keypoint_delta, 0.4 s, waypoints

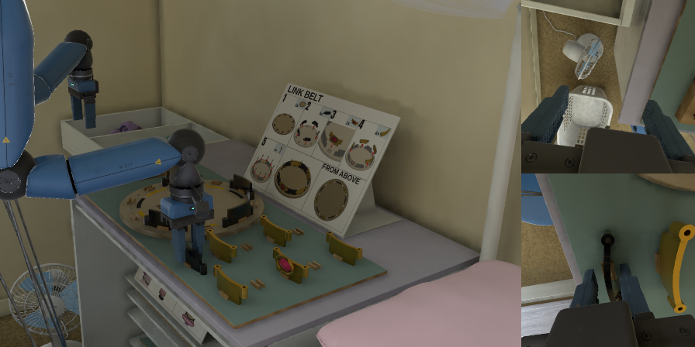R -133 611 1188, 1 100 0, 82 -1 57, 30. L -507 525 1856, 0 100 0, 57 0 -82, 94. Base. Camera 648, 1 34 94, 100 -2 0

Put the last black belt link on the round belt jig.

R500499500524501517477501483 L500500500 B500500500
